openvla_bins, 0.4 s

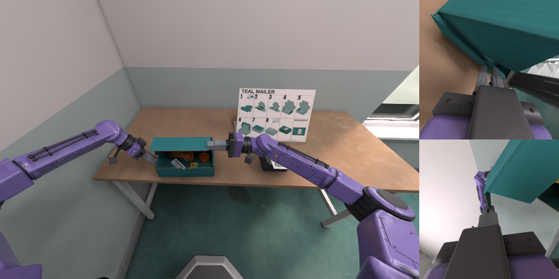R 1 23 545, -100 0 -1, 0 74 67, 2. L -262 94 652, 55 59 59, 48 36 -80, 11. Base. Head 1 45. Camera 613, 0 -71 -70

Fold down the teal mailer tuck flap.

128 138 136 186 127 129 1 128 128 128 128 128 128 29 128 128 128 128 128
